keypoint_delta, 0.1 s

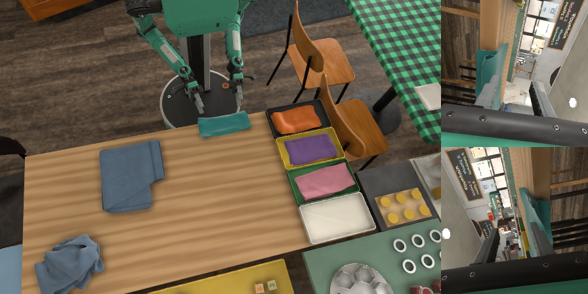R -52 1247 763, 39 5 -92, -1 100 5, 50. L 136 1248 811, 10 5 -99, 1 -100 -5, 50. Base. Camera 1293, 3 91 41, 100 -3 0

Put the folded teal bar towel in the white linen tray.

R512507516473506488473506492 L477505507530506504529506507 B500500500
